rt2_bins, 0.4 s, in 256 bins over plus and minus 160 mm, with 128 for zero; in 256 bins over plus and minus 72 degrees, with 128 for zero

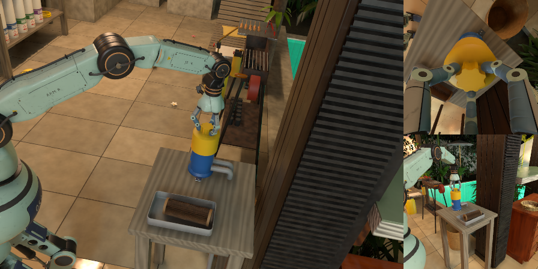R 622 194 204, 0 0 -100, 99 -16 0, 42, tips 0 -29 146, 26 13 146, -25 15 147. Camera 343 -849 953, 20 79 -59, 98 -15 12

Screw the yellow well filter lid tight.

0 128 129 127 129 128 44 207 128 128 128 127 129 128 128 128 128
